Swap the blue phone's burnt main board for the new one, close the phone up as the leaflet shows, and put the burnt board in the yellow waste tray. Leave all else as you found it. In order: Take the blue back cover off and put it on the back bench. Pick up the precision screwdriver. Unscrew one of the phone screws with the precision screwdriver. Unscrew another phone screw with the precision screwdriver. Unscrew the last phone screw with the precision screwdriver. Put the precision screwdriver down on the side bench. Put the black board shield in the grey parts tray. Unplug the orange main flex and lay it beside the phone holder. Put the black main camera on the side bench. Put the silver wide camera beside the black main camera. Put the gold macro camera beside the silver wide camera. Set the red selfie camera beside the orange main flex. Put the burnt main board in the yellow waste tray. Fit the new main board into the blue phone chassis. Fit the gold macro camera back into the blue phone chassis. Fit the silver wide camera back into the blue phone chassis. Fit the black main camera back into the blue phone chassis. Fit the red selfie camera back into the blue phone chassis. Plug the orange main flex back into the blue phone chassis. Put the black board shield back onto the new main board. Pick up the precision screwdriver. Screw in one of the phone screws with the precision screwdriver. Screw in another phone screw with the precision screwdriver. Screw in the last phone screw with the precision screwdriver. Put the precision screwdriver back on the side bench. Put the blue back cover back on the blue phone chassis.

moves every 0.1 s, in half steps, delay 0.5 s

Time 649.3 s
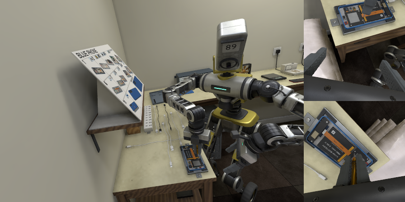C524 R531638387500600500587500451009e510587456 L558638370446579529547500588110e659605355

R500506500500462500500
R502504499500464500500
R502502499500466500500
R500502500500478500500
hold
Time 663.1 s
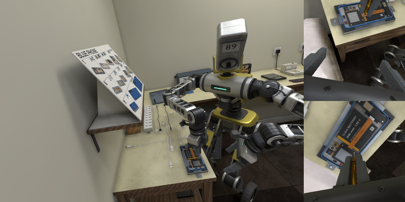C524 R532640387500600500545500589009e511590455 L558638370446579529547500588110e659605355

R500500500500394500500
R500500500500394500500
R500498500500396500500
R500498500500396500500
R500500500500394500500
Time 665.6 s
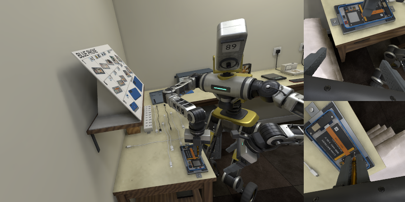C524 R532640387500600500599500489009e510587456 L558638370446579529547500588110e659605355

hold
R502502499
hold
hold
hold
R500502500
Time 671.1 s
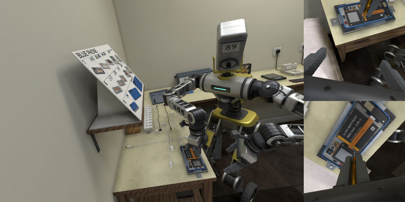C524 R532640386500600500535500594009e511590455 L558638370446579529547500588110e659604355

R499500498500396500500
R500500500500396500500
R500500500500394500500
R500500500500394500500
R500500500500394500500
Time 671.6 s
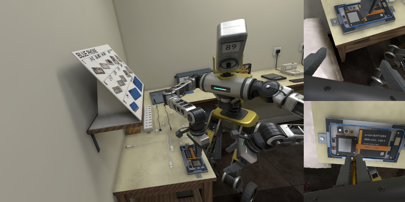C524 R532640387500600500447500585009e511590456 L558638370446579529547500588110e659604355

R500500500498394501500
R500500500498394501500
R500500500500394500500
R500500500500396500500
R500500500500396500500
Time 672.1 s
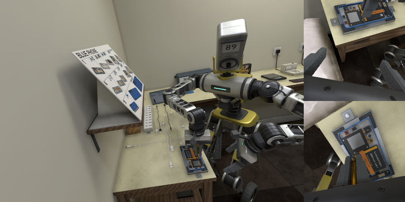C524 R532640387500600500400500500009e511589455 L558638370446579529547500588110e659604355

R500500500501394502500
R500500500501394502500
R500500500500394500500
R500500500500394500500
R500500500500394500500
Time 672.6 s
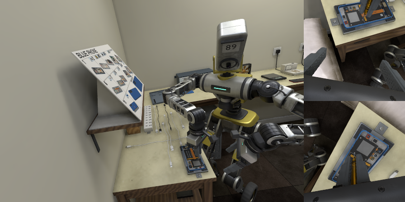C524 R532640386500600499447500415009e510588456 L558638370446579529547500588110e659604355

R500500500500394500500
R500500500501396502500
R500500500501396502500
R500500500500394500500
R500500500500400500500
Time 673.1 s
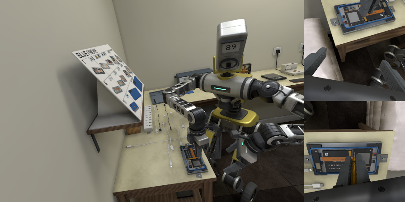C524 R532640386500600499545500411009e510588456 L558638370446579529547500588110e659604355

R500500500500440500500
R500500500501480502500
hold
R500500500500500500500
hold
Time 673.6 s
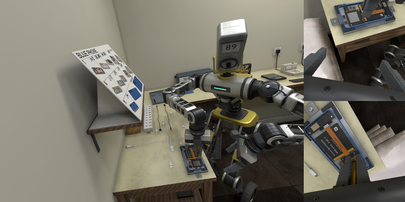C524 R532640386500600499600500490009e510588456 L558638370446579529547500588110e659604355

R500502500
hold
R500504500
R500506500500508500500
R500506500500546500500
R500506500500586500500
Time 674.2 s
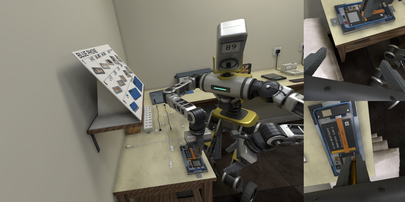C524 R532640386500600499600500508009e510588456 L558638370446579529547500588110e659604355

R500506500502602499500
R500506500501606497500
R500506500500606500500e498510501
R500506500500606500500
R500506500500608500500
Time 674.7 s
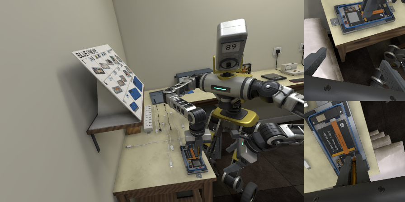C524 R532641386499600499597501474009e511588456 L558638370446579529547500588110e659604355

R501506502500608500500
R501506502500606500500
R501506502499606498500
R500506500499608498500
R502506499502608499500
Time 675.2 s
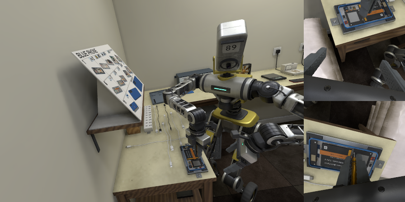C524 R532641386499600500529500404009e511589455 L558638370446579529547500588110e659605355

R500506500502606499500
R500506500500606500500
R500506500498608501500e499510503
R500506500500608500500
R500506500499606498500
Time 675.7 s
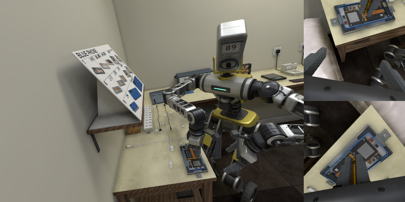C524 R531641386500600500427500432009e511589455 L558638370446579529547500588110e659605355

R500506500500606500500
R500506500500608500500
R501506497500608500500
R501506497500606500500
R500506500500606500500
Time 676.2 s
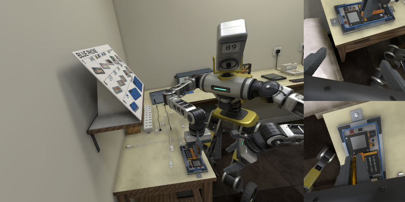C524 R531641387500600500401500516009e511590456 L558638370446579529547500588110e659605355

R500506500498608501500
R500506500500608500500
R500506500500606500500e502512499
R500506500500606500500
R500506500500608500500
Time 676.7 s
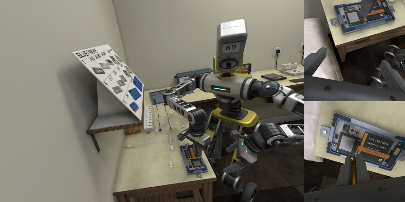C524 R532641387500600500462500592009e511590455 L558638370446579529547500588110e659605355

R500506500500600500500
R500506500500562500500
R500506500500522500500
hold
hold
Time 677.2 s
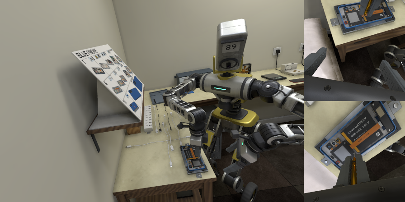C524 R532641387500600500559501581009e511592455 L558638370446579529547500588110e659604355

R500504500
R500502500
R500500500
R500498500500494500500
R500498500500456500500
R500498500500414500500
R499498498500398500500
R499498498500396500500
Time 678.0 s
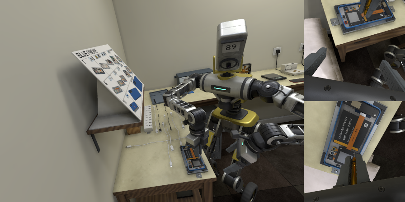C524 R532641387500600500578501562009e511592455 L558638370446579529547500588110e659604355

R500500500500394500500
R500502500500394500500
R500500500500394500500
R502500499500394500500
R503500501500396500500
